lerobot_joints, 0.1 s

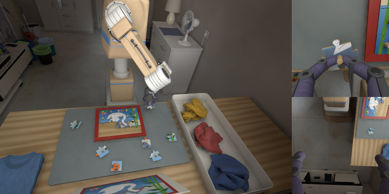R joints 164 -20 -132 71 7 83 147, 278 54 616, 0 0 -100, 0 100 0, 126, tips 0 -74 146, 0 74 147. L joints -40 45 -97 111 71 -42 -146, -177 274 79, 0 0 -100, 100 -1 0, 7, tips 0 11 146, 0 -12 146. Torso joints 670. Base. Camera 59 970 805, -21 -71 -68, -98 19 10
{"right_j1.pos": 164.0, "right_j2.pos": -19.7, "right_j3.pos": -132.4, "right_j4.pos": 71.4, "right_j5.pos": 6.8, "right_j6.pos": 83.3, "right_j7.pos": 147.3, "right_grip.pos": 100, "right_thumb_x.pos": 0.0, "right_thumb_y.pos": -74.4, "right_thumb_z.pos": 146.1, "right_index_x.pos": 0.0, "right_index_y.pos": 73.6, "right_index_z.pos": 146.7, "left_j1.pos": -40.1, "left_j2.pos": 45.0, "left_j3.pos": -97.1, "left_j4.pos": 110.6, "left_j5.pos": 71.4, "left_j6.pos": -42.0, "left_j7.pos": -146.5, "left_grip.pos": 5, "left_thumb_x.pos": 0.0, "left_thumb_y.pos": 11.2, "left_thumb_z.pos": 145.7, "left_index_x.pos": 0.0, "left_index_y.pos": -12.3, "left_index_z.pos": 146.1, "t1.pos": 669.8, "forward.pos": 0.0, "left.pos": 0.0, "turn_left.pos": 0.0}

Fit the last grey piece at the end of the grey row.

{"right_j1.pos": 164.0, "right_j2.pos": -19.7, "right_j3.pos": -132.4, "right_j4.pos": 71.4, "right_j5.pos": 6.8, "right_j6.pos": 83.3, "right_j7.pos": 147.3, "right_grip.pos": 100, "right_thumb_x.pos": 0.0, "right_thumb_y.pos": -74.4, "right_thumb_z.pos": 146.1, "right_index_x.pos": 0.0, "right_index_y.pos": 73.6, "right_index_z.pos": 146.8, "left_j1.pos": -39.7, "left_j2.pos": 46.7, "left_j3.pos": -95.2, "left_j4.pos": 112.8, "left_j5.pos": 70.0, "left_j6.pos": -42.8, "left_j7.pos": -137.7, "left_grip.pos": 0, "left_thumb_x.pos": 0.0, "left_thumb_y.pos": 3.0, "left_thumb_z.pos": 142.0, "left_index_x.pos": 0.0, "left_index_y.pos": -0.1, "left_index_z.pos": 141.0, "t1.pos": 669.8, "forward.pos": 0.0, "left.pos": 0.0, "turn_left.pos": 0.0}
